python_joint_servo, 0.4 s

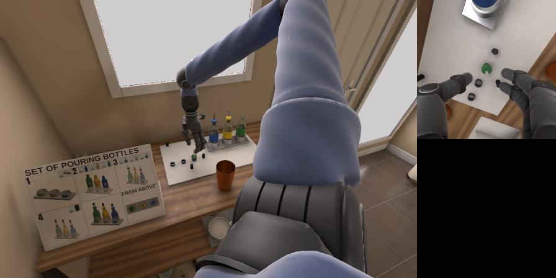R joints -25 120 -3 110 -53 15 -44, 574 -663 112, -1 0 -100, -97 26 1, 54, tips 0 -39 177, 15 38 178, -15 38 178. Torso joints 753. Base. Head -57 36. Camera 103 -83 703, 44 -67 -59, -84 -54 0
arm.servo_j([-0.434, 2.091, -0.054, 1.927, -0.923, 0.265, -0.764])
arm.gripper.move(0.054)
arm.move_thumb(0.000, -0.039, 0.177)
arm.move_index(0.015, 0.038, 0.178)
arm.move_middle(-0.015, 0.038, 0.178)
torso.move(0.753)
base.move(0.000, 0.000, 0.000)
head.move(-0.995, 0.630)

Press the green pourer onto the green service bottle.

arm.servo_j([-0.471, 2.081, -0.042, 1.919, -0.905, 0.249, -0.765])
arm.gripper.move(0.044)
arm.move_thumb(0.000, -0.034, 0.177)
arm.move_index(0.015, 0.033, 0.178)
arm.move_middle(-0.015, 0.033, 0.178)
head.move(-0.992, 0.629)
